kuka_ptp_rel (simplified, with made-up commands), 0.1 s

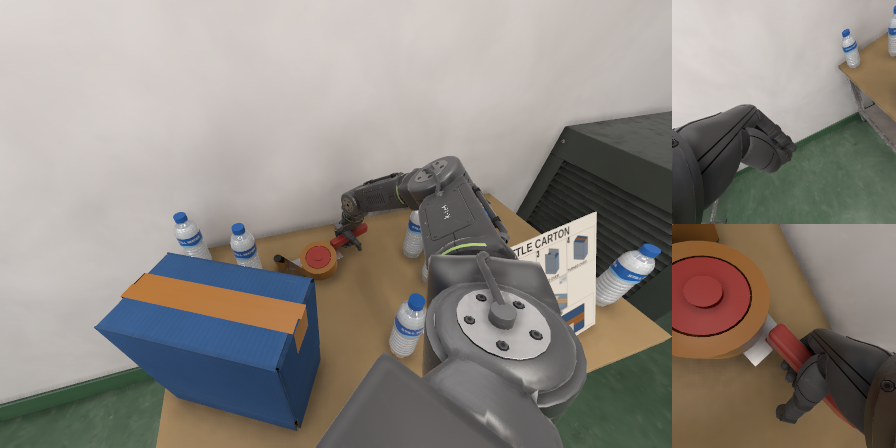R joints 79 66 -120 59 107 -39 0, 464 -553 27, -39 6 -92, 90 -19 -39, 26, tips -6 4 101, 16 48 92, 4 37 88, -9 36 90, -20 46 87. L joints 112 70 -90 105 92 -72 17, 519 299 403, 0 0 -100, -94 34 0, 0, tips 10 -37 102, 19 -41 105, 3 -42 106, -11 -42 102, -23 -44 92. Torso joints 718. Base. Head -50 41. Camera 108 -66 656, 48 -58 -66, -77 -64 0

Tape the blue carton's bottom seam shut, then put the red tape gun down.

R: GRIP(35.5)
R: SET_thumb({thumb_x 0.6, thumb_y 1.3, thumb_z -0.2})
R: SET_index({index_x 0.2, index_y 3.7, index_z 0.2})
R: SET_middle({middle_x -0.3, middle_y 4.0, middle_z 2.0})
R: SET_ring({ring_x -0.4, ring_y 4.1, ring_z 1.9})
R: SET_little({little_x 0.6, little_y 4.8, little_z -0.2})
